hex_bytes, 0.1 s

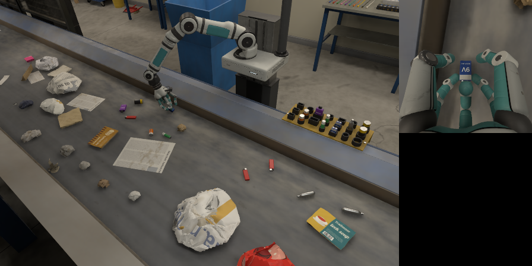R -303 1152 1584, 37 91 -20, -93 34 -16, 43, tips 0 -46 147, 44 -15 147, 12 17 149, 13 -17 93, -20 -7 149. Base. Camera 1189, -6 66 75, 100 8 0

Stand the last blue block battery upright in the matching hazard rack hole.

8397BA800800800800BBC800800800800800800800800800800800800800800800800800800
